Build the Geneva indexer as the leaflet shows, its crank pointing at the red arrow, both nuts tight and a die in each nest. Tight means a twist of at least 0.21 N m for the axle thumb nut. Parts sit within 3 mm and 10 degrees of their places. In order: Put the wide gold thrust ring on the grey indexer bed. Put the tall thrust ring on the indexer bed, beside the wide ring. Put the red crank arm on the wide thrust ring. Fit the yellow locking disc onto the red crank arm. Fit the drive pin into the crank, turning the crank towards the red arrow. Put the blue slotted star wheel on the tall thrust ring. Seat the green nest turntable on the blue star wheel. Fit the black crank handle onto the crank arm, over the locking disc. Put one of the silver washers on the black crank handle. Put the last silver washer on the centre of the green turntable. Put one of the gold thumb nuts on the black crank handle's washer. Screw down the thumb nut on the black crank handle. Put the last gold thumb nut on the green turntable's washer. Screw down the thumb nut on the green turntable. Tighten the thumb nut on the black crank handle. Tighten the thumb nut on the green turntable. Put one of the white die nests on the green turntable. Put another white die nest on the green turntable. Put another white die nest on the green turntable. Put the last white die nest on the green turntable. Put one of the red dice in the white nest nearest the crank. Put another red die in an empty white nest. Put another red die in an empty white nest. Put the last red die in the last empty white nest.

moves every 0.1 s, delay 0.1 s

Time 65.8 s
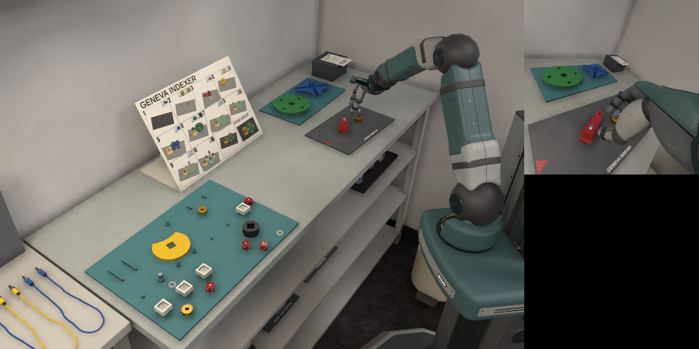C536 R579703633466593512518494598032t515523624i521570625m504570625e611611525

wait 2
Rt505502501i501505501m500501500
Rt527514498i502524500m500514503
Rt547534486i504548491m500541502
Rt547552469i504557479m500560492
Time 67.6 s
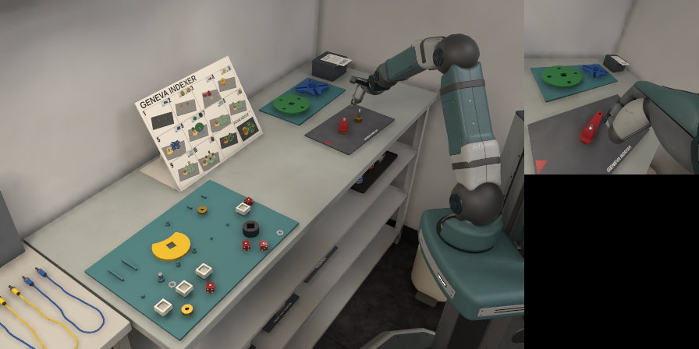C536 R579703633467594512518494598000t525548582i517554626m506544576e611611525

R500502502499499498500t497497498i500495498
R500506506499496496500
R501510512499493493500i501496499
R502514516499490490500i501496499
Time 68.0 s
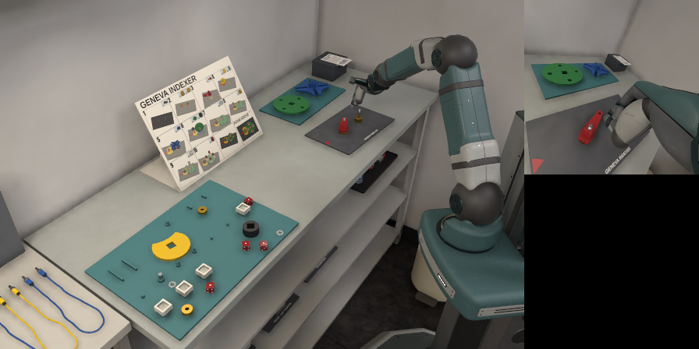C536 R579705635470595509514495599000t522544580i517549624m506544574e611612526

R502516518499489489500
R501517518499488489500i499500500
R501516518499488489500i499502501
R502516518499488489500
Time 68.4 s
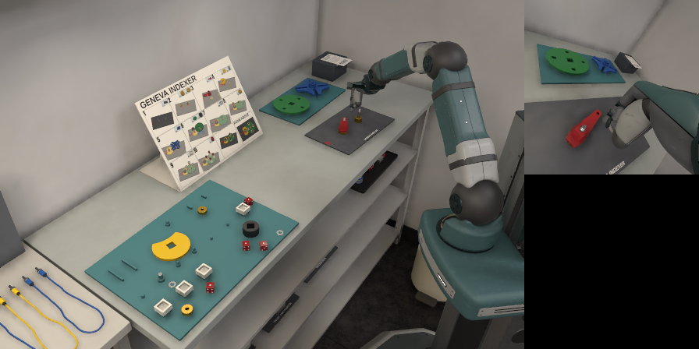C536 R580712642485599504496496600000t521544580i517546624m506544574e610619534

R502519517499488490500
R502524514499490491500
R501524510499493494500
R501520505
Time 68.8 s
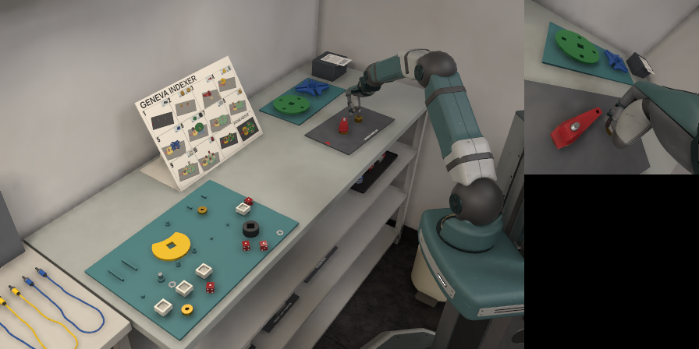C536 R581721648499600500480500598000t521544580i517548625m506544574e608629542

R500513501
R500508499
R500504499
hold
